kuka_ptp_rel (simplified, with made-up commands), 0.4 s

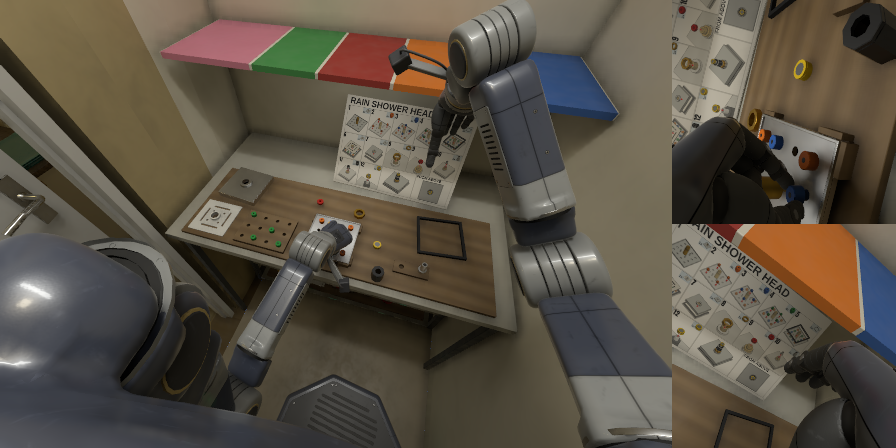R joints -8 76 -36 71 19 -106 40, 592 16 372, 0 0 -100, 100 0 0, 96, tips 15 -12 123, 21 106 124, 4 106 125, -13 107 122, -28 104 102. L joints 18 -3 -24 106 -7 -59 -30, 469 197 47, 19 38 -91, -89 45 0, 3, tips 15 -35 124, 16 -61 125, 7 -45 63, -10 -43 56, -22 -41 51. Torso joints 655. Camera 103 29 689, 56 24 -80, 39 -92 0

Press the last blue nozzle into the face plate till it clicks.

L: PTP_REL {A1 -0.14, A2 -0.03, A3 -0.14, A4 0.07, A5 -0.25, A6 -0.07, A7 0.31}
L: GRIP(0.0)
